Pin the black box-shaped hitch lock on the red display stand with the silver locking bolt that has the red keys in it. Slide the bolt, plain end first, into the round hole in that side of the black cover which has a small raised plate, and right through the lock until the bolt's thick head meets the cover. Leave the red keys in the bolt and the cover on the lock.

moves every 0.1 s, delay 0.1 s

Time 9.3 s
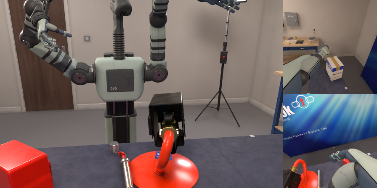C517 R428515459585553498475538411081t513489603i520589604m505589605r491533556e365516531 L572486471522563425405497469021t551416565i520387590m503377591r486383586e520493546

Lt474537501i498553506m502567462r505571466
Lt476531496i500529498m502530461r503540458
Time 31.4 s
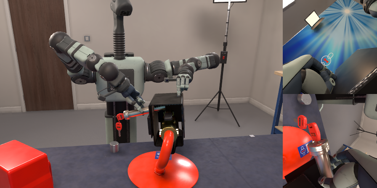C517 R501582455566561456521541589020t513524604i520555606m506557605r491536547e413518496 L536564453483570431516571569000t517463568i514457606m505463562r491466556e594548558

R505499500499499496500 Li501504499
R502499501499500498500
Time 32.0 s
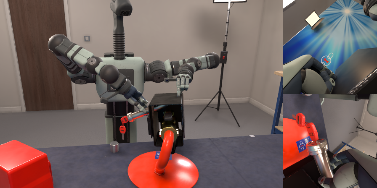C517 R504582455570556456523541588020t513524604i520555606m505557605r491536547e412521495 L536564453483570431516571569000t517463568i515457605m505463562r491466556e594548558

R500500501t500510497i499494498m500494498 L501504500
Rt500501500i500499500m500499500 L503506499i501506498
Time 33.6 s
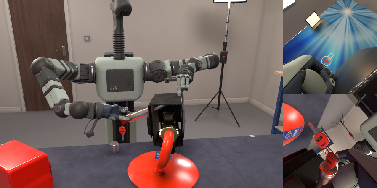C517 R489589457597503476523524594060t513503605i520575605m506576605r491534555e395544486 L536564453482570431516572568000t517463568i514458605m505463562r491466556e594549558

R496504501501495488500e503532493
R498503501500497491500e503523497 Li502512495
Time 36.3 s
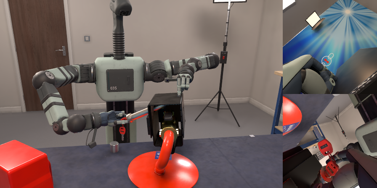C517 R487592459598487482520520596046t513509605i520567605m505567606r491534555e396558483 L536564453483570431516572568000t517463567i515461604m505463562r491466556e594549558

Rt500504500i500495500m500494500 Li501507497
Rt500504500i500495500m500494500
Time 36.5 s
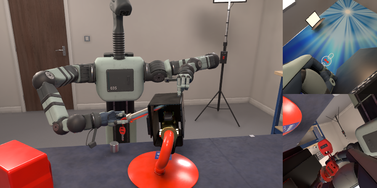C517 R487592459598487482520520596041t513511605i520565605m505564606r491534555e396558483 L536564453483570431516572568000t517463567i514461604m505463562r491466556e594549558

Rt500504500i500495500m500499500 Li501508497
Rt500505500i500495500
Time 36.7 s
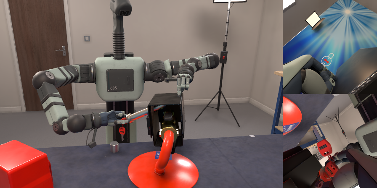C517 R487592459598487482520520596035t513514605i520561605m505561606r491534555e396558483 L536564453483570431516572568000t517463567i515460604m505463562r491466556e594549558

Rt499500500i500494500
Rt500505499i500497499m500495498 Li500507497
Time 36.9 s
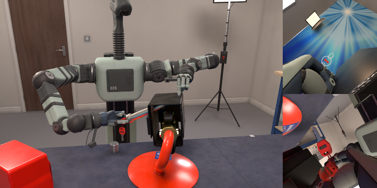C517 R487592459598487482520520596033t513515605i520559606m505562606r491534555e396558483 L536564453483570431516572568000t517463567i514460604m505463562r491466556e594549558

Rt501515497i499493498m500490497r500500498
Rt502523494i499491497m499489496 Li500506497
Rr500500497
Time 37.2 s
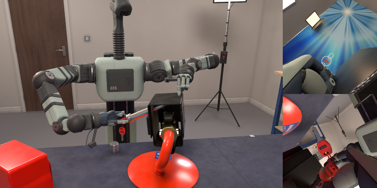C517 R487592459598487482520520596031t513516605i520557605m506560605r491534554e396558483 L536564453483570431516572568000t517463567i514460604m505463562r491466556e594549559

R501498501500501501500t501523494i498489497m499488497
R499496502501501504500i498489497m500487496r500500498
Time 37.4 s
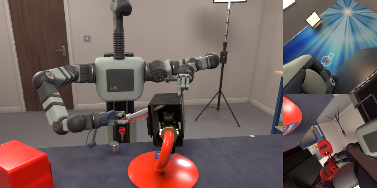C517 R487592458598488482520520596029t513517604i520557605m505561605r491534553e396558483 L536564453483570431516572568000t517463567i514460604m505463562r491466556e594549559

R498493503502501507500r500500498e503479502
R499491504502502509500t502524493i499489497r500500498e505472503
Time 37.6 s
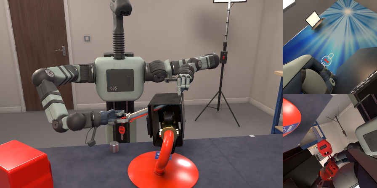C517 R486591459598491481520519596029t513517604i520557605m505560605r491534552e396555484 L536564453483570431516572568000t517463567i514460604m505463562r491466556e594549559

R502488503502502510500t502525493m500487496r500500498
R504487502503501511500r500501498
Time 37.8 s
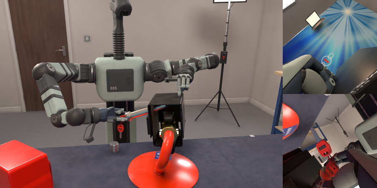C517 R486589459598498479520519596029t513517604i520557605m505560605r491534550e397549485 L536564453483570431516572568000t517463567i514460604m505463562r491466556e594549559

R509486500503500511500i498488497r500501498 Li500505498
R514486499502500511500
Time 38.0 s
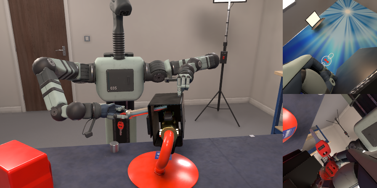C517 R486587460598507479519519596029t514517604i521557605m506560605r491535549e397544486 L536564453483570431516572568000t517463567i514460604m505463562r491466556e594549559

R517487498501501509500
R517489498501501508500r500501499
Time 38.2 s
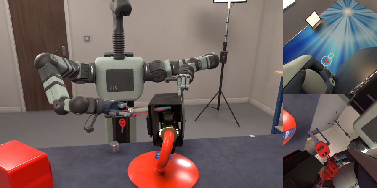C517 R489584459597514479518519596029t514517604i521556605m506560605r491535548e399539487 L536564453483570431516572568000t517463567i514460604m505463562r491466556e594549559

R513494498501500505500 Li499505498
R507497499501500502500 Li499504498
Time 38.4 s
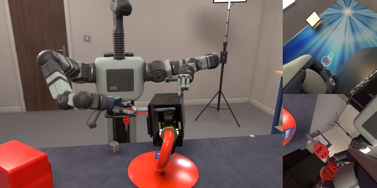C517 R493582459596519479518519596029t513517604i521556605m506560605r491535548e402536487 L536564453483570431516572568000t517463567i514460604m505463562r491466556e594549559

Li499504498
R501500500 Li499504498
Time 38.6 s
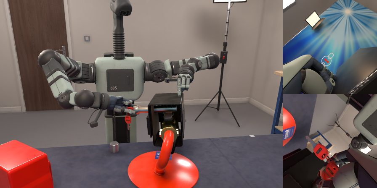C517 R493582459596520479518519597029t513517604i521556605m506560605r491536547e403536487 L536564453483570431516571568000t517463567i514459605m505463562r491466556e594549558

Li499503498
Li498503498
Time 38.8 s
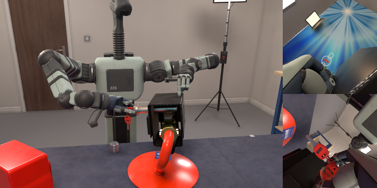C517 R493582459596520479518519597029t513517604i521556605m506560605r491536547e403536487 L536564453483570431516571568000t517463567i514459605m505463562r491466556e594549559

R503500499 Li498502498
R504500498500499500500
R506500498 Li498502499
